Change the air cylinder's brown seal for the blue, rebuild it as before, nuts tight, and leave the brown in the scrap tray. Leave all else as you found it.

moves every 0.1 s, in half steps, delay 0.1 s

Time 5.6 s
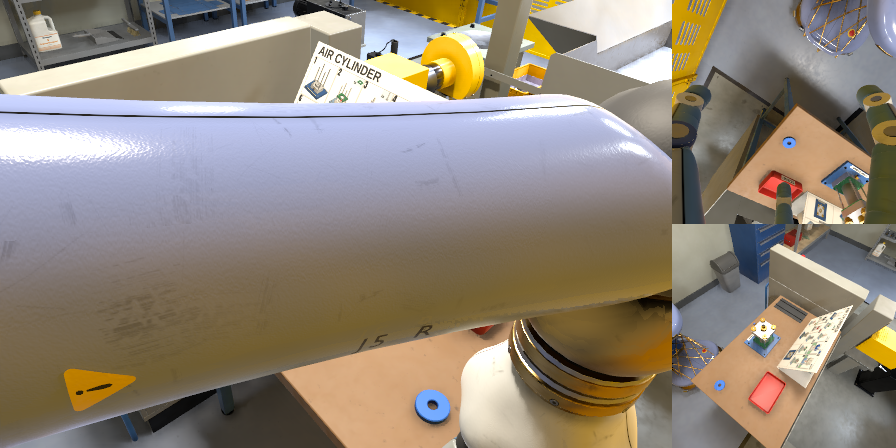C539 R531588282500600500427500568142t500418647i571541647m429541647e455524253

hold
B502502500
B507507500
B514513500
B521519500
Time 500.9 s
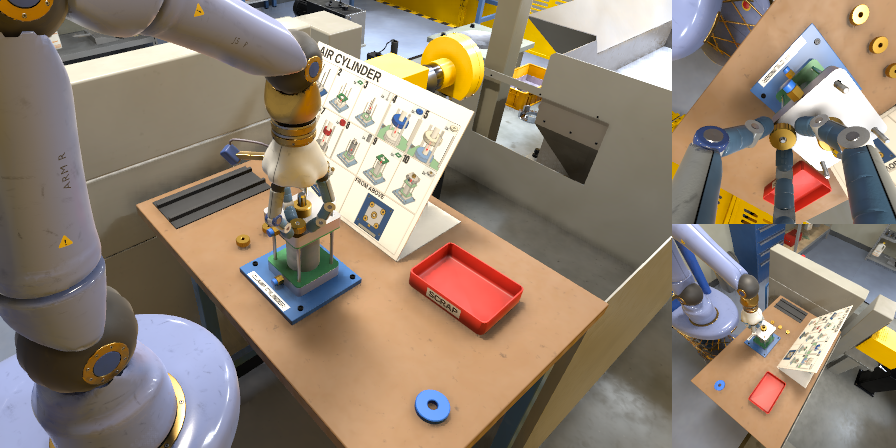C539 R489621393500600500556500583023t500480647i516509646m482511646e444523335

R500500502500476500500t500517491i481489488m520488488
R500498502500440500500t500512494i488493493m514491492
R502498500500414500500
R502498502500406500500t500514493i486492492m517489490
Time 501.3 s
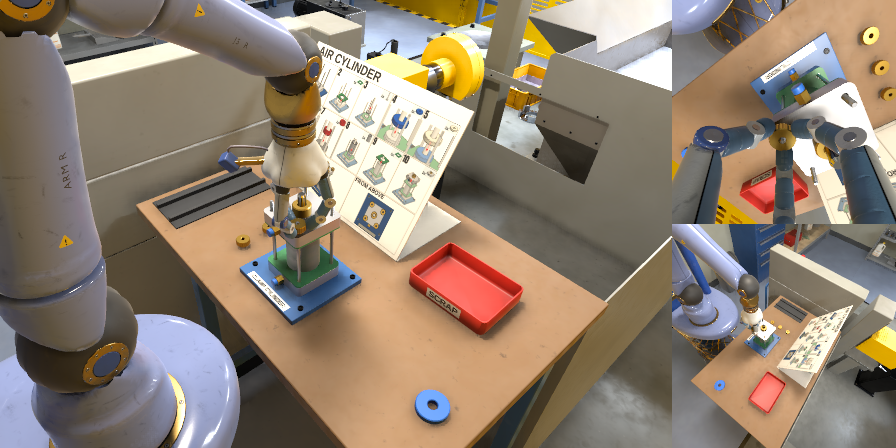C539 R489622393500600500520500598021t500481646i515508645m483510645e445523336

R502498502500406500500t500517491i482490489m520488488
R502498500500408500500t500521489i479489486m523486485
R502498502500434500500i478489486
R502498502502470500500m521485485
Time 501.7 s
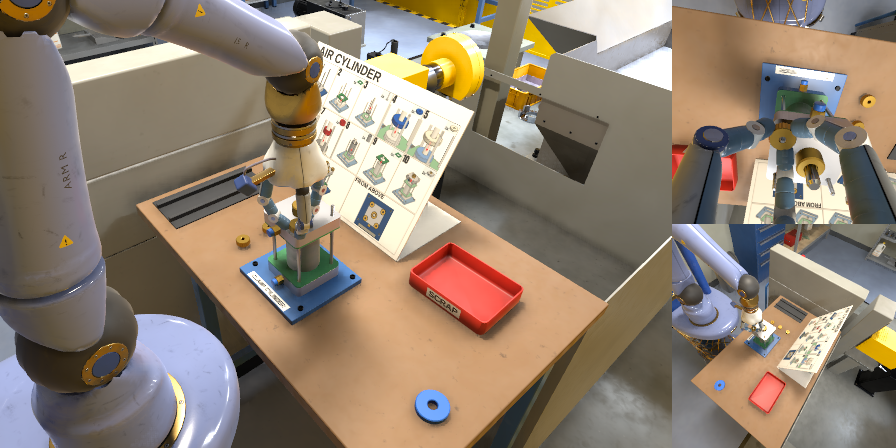C539 R489622393500600499459500591020t500481646i515507645m485510645e445523336

Rt500520489m521485486
hold
R500500500500500500500
hold
Ri479490487m520484486
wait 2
Rt500511495i488494494m512491493
Rt500501500i499499500m501499500
Rt500499500i501500500m499500500
Rt500499500i501501500m499501500
Rt500499499i501501499m499501499
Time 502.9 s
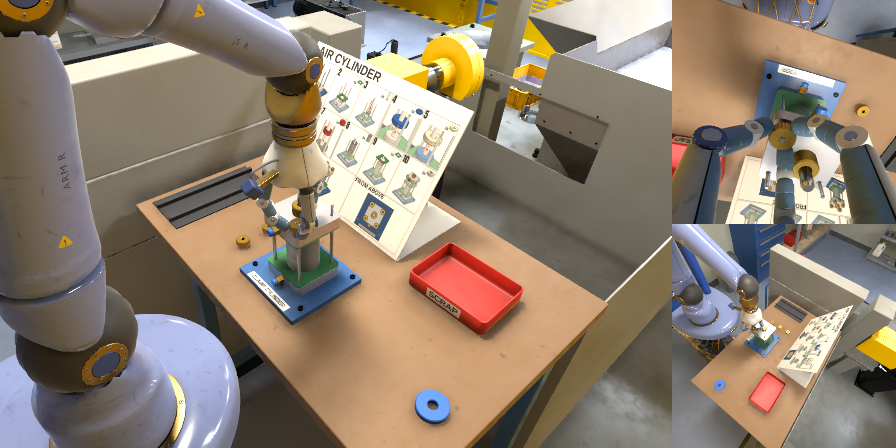C539 R489622393500600500456500590025t500479646i517508645m482512645e444523335

Rt500498500i502502500m498501500
Rt500497500i502502500m498501500
Rt500498500
Rt500498500i502502500m498500500
Ri503502501m498500501
R500500500500518500500t500498500i503502501m497500501
R500498502500554500500i502502501m498501501
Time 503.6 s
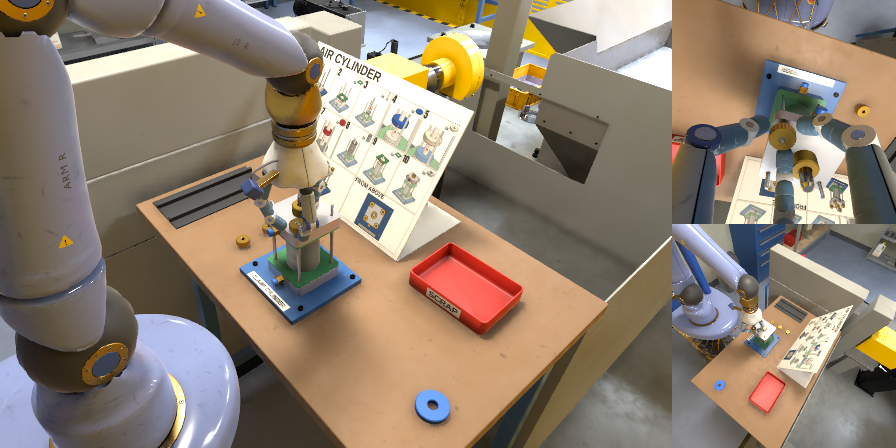C539 R489622393500600500461500592033t500475646i521511646m479512646e444523335

R500498502500582500500
R500498500500594500500
R500500500500594500500m499500500
R500500500500590500500
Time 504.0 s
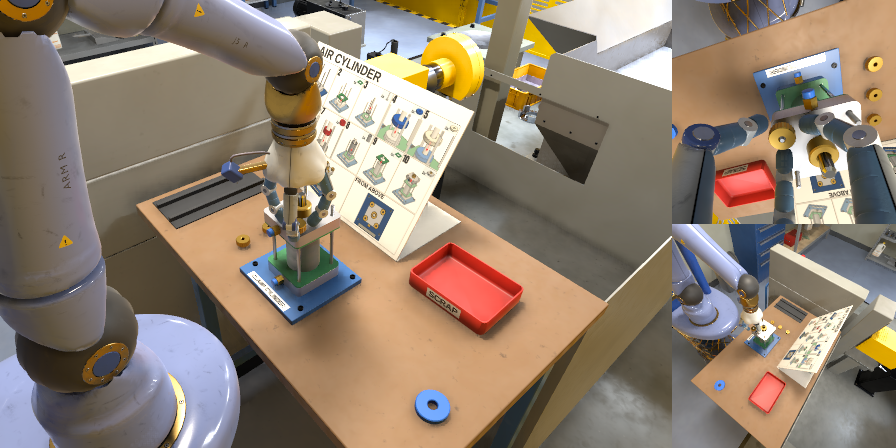C539 R489621393500600500526500596035t500474646i522513646m478513646e444523335

R500500500500572500500i501500500
R500498500500536500500
hold
R500500500500500500500
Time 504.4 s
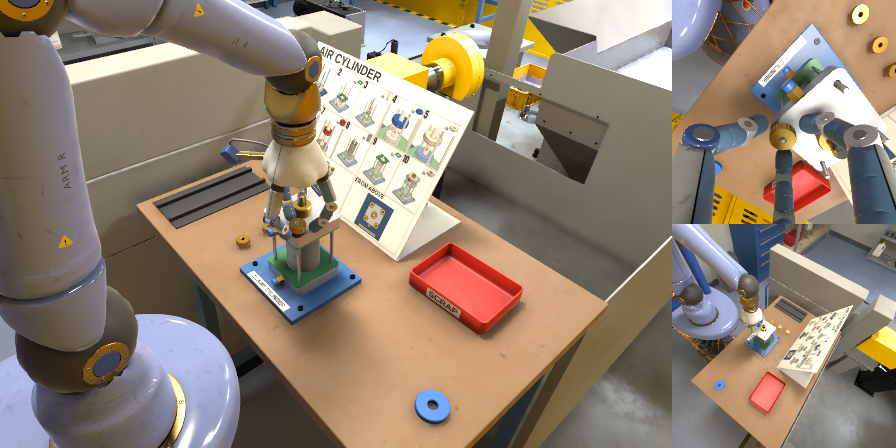C539 R489621393500600500556500583036t500474646i522513646m477513646e444523335

hold
Rt500503500i496498500m504498500
hold
Rt500503500m504498500
Rt500503500i496498500m504498500
Rt500503500
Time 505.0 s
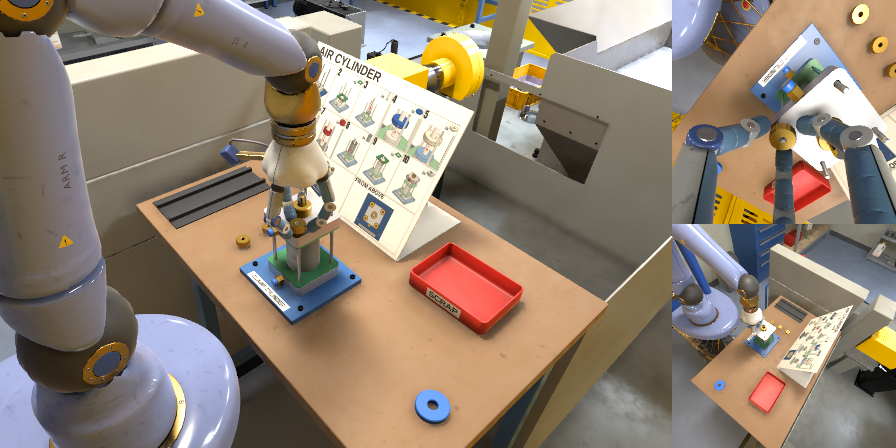C539 R489621393500600500556500583028t500477646i519511646m481511647e444523335

Rt500501500i497498499m504498499
Rt500511495i485492492m516491491
Rt500514493i482489489m520488488
R500500500500482500500t500511495i486492492m517490491
R500498500500446500500t500513494i483490490m519489489
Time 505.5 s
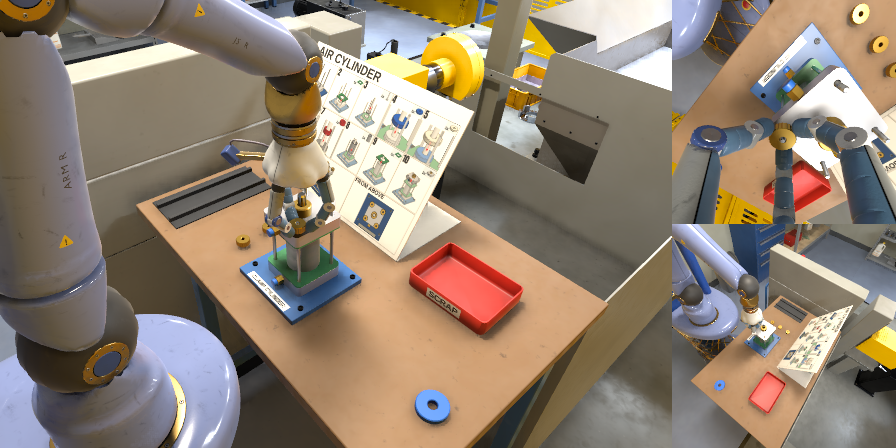C539 R489622393500600500555500584021t500481645i515509645m483509646e444523336

R500498500500420500500t500516492i479488486m524487485
R500498500500408500500t500519490i476486483m527486482
R500498500500406500500t500521488i474485480m529485479
R500498500500408500500t500524486i471483478m531483476
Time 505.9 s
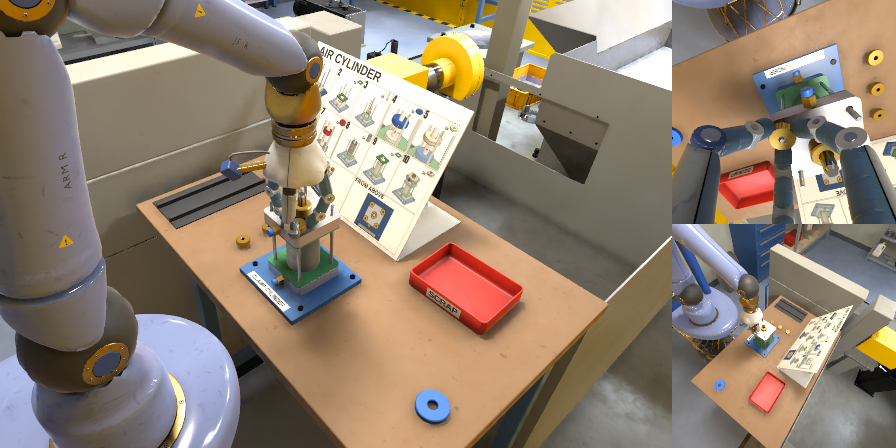C539 R489622393500600500497500600020t500481645i515508645m484508646e445523336

R498498500500428500500
R500498500500464500500t500525485i470482476m532483475
R500498500500490500500
Rt500524486i473482478m531484477
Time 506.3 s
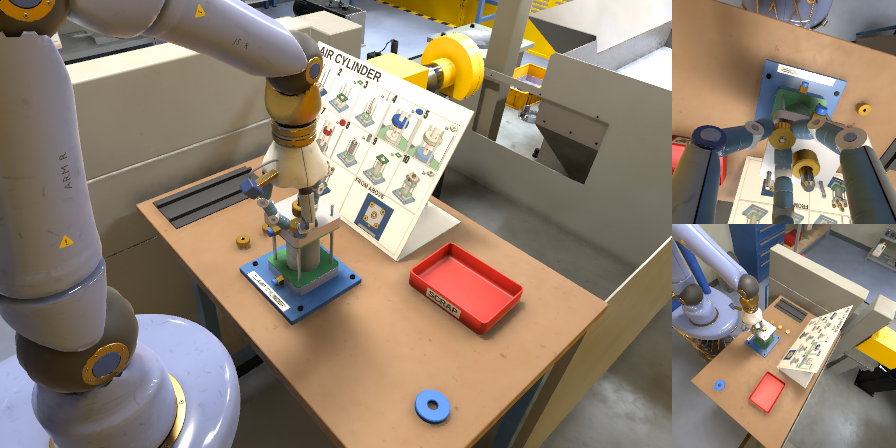C539 R489622393500600500456500590019t500481645i514509645m484508645e445523336

Rt500518490i479485485m524488484
Rt500517491i479486486m524488485
Ri479486485
Rt500519490i478486485m525487484
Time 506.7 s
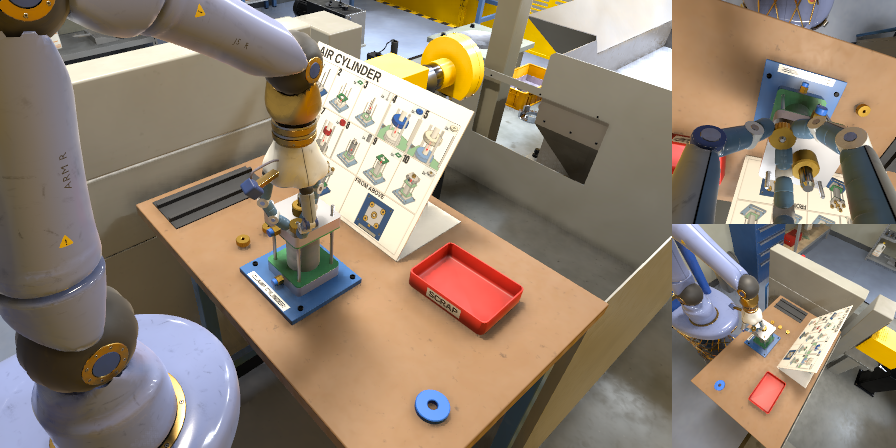C539 R489622393500600500456500590020t500481645i515509645m484509645e445523336

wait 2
Rt500511495i487491492m514492492
Rt500501500i499499500m502499500
Rt500499500i501500500m499500500
R498498500t500499500i501501500m499501500
Rt500499499i501501499m499501499
Rt500498499m499501499
Ri501501500
hold
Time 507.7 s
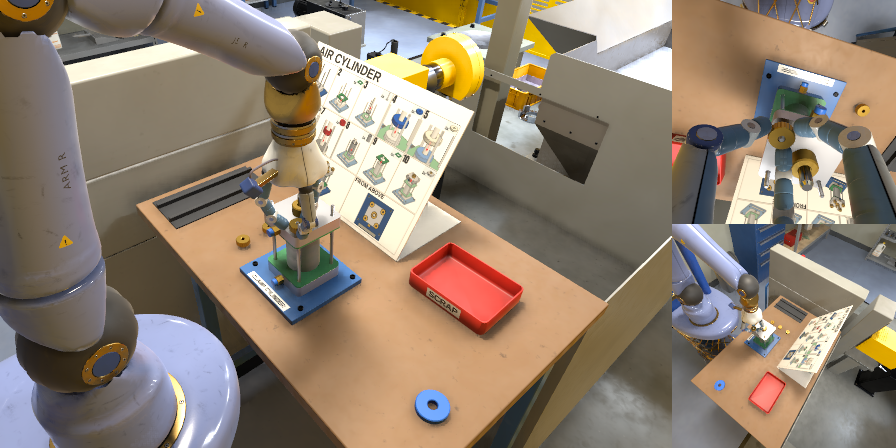C539 R489621393500600500456500590027t500477645i517510645m481510645e444523335

R500500500500518500500t500501500
R500498500500554500500i502501500m499501500
R500498500500580500500t500499501i503502501m497502501
R500500500500592500500i503502501
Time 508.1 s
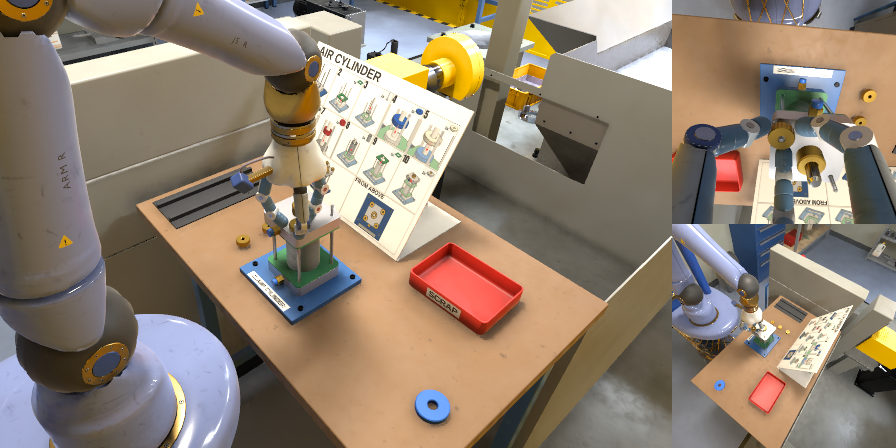C539 R489621393500600500491500600029t500477645i519511645m480511645e444523335

R500500500500594500500t500498501i503502501
R500500500500592500500t500498501
R500500500500572500500
R500500500500536500500
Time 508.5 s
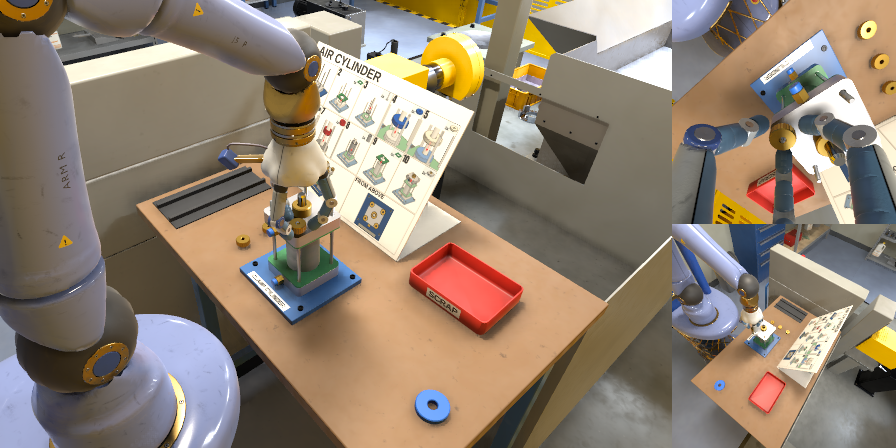C539 R489621393500600500553500585034t500475646i521513646m479512646e444523335

Rm499501500
hold
Ri501500500
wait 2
R502502500
hold
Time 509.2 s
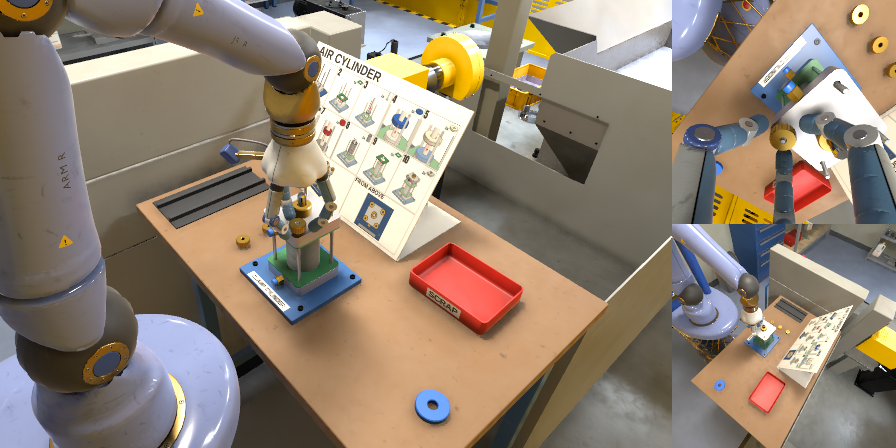C539 R489621393500600500556500583035t500475646i522513646m478513646e444523335

R500500500
hold
hold
Rt500502500i499500500m501499500
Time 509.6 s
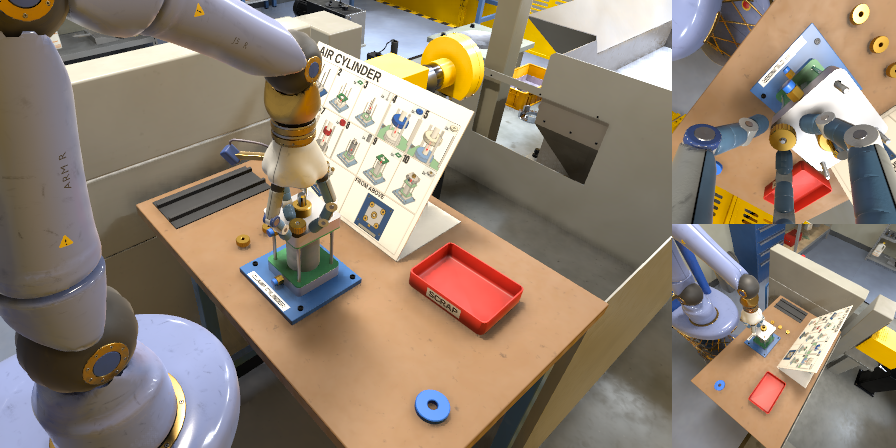C539 R489622393500600500556500583035t500475646i522513646m478513646e444523335

Rt500504500i496498500m503498500
Rt500504500
Rt500504500m504498500
Rt500503500i497498500m504498500
Rt500507497i491495496m509495496
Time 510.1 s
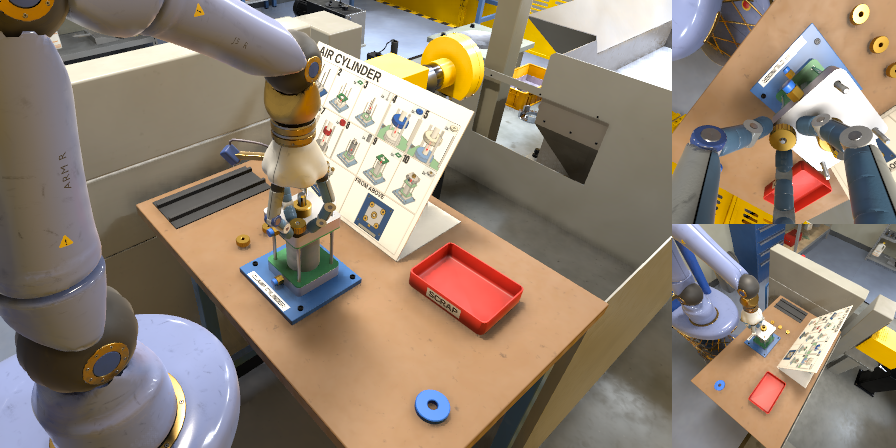C539 R489622393500600500556500583026t500480646i518511646m481511647e444523335

Rt500517491i478488487m522487487
Rt500515492i482490489m520488488
R500498500500496500500i484491491
R500498500500464500500t500516492i482490488m522487486
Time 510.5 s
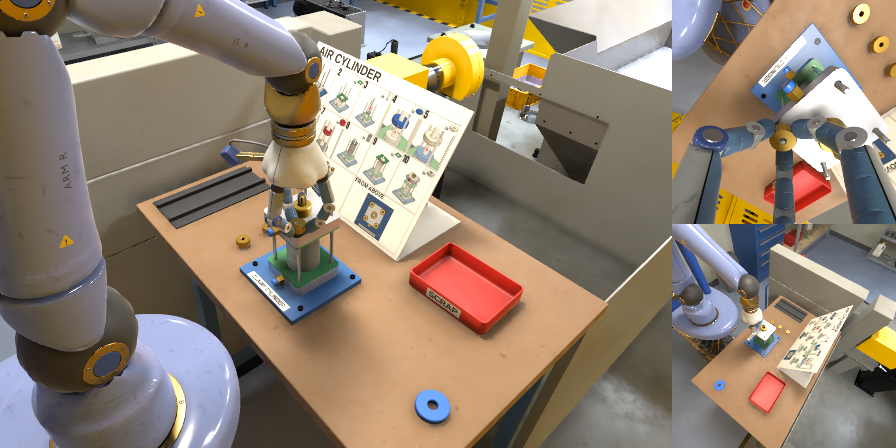C539 R489622393500600500555500583020t500482645i514508644m483510646e444523336

R500496500500430500500t500517491i480489487m523486485
R500496500500412500500t500519490i479487486m525485483
R500498500500406500500t500521488i476486483m528483480
R502496500500406500500t500524486i474484480m531482477
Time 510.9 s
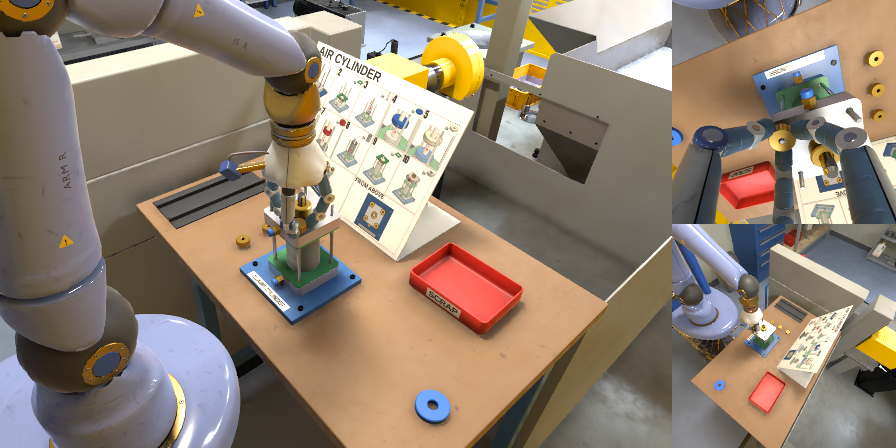C539 R489622393500600500497500600020t500482645i513508644m483510645e444523335

R502496500500414500500t500525485i473484479m532482476
R500496500500446500500m531482476
R500496500500480500500i473485480m529481477
Ri474485480
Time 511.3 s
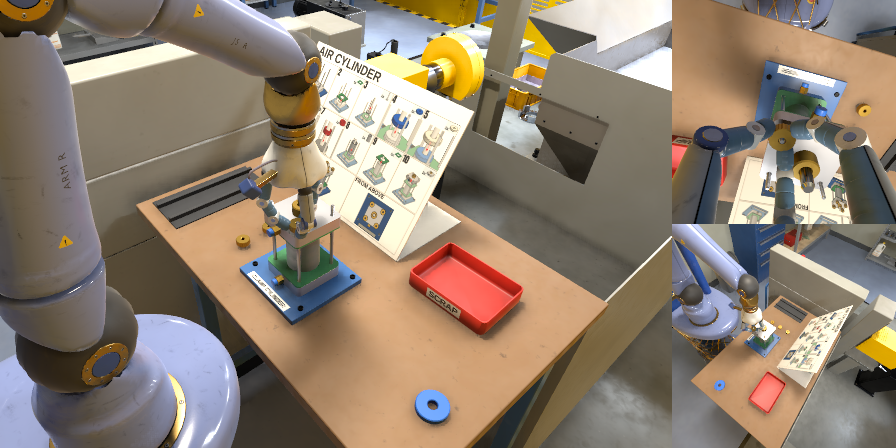C539 R489622393500600500456500590019t500482645i513508644m484510645e444523335

hold
Rt500520489i479488485m524484483
Rt500508496i491495495m510493495
Rt500499500i500501500m500500501
Rt500499500i501501500m499501500
Rt500499500i501501500m499501500
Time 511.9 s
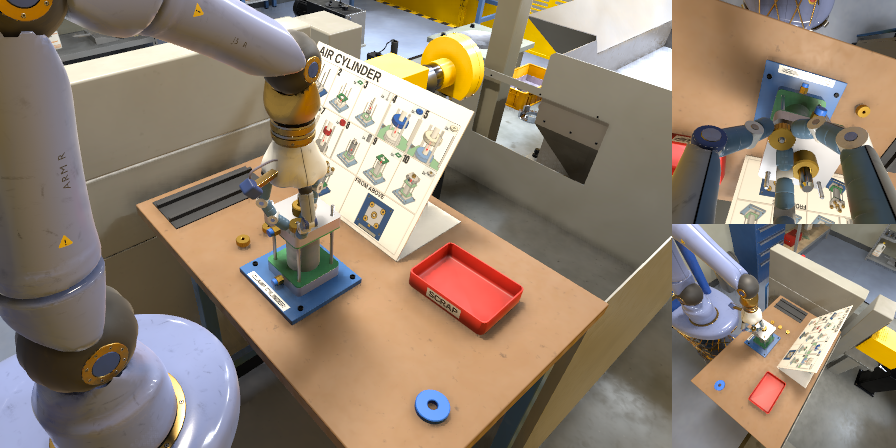C539 R489621393500600500456500590023t500479646i515509645m482511646e444523335

Rt500499499i501501499m499501499
Rt500498499i501501499m498501499
hold
R500500500500504500500t500499500i501500500
R500500500500536500500t500498501i503502502m498500501
R500500500500572500500i504502502m498500501
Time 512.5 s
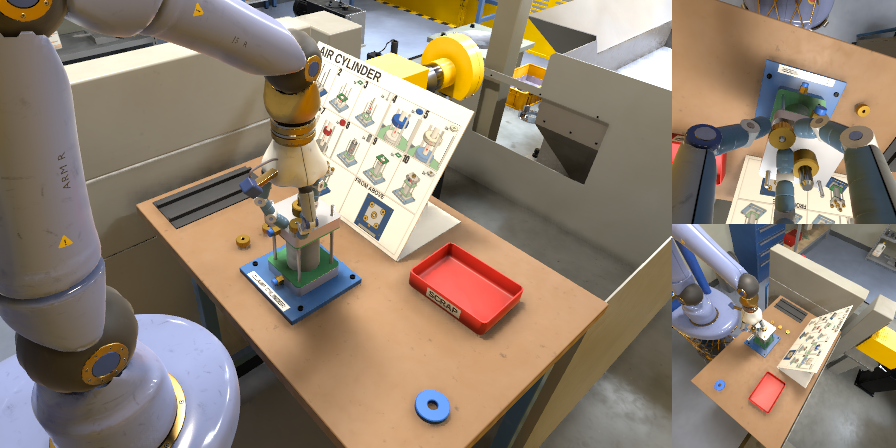C539 R489621393500600500461500592028t500477645i517510644m480513645e444523335

R500500502500588500500t500498501i504503502
R500500502500594500500t500498501i503502501m498501501
R500500500500592500500
R500500500502586500500i502501501
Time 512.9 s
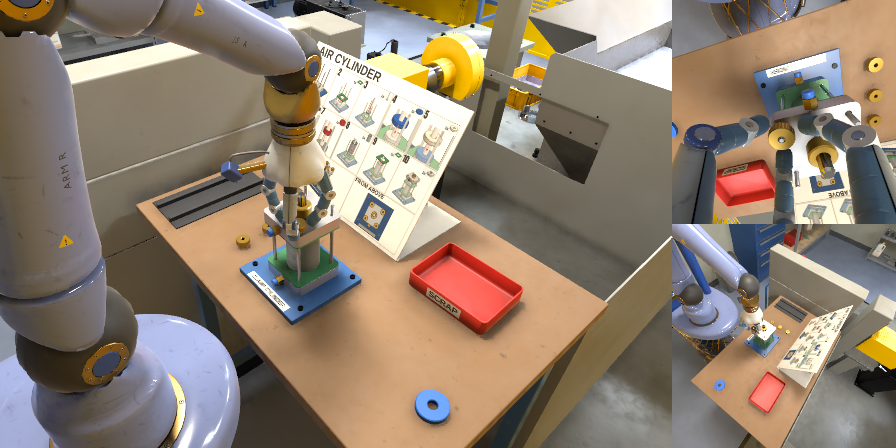C539 R489621393500600500526500596034t500475646i521513646m478513646e444523336

R500500500502554500500
R500498500500520500500
hold
R500500500
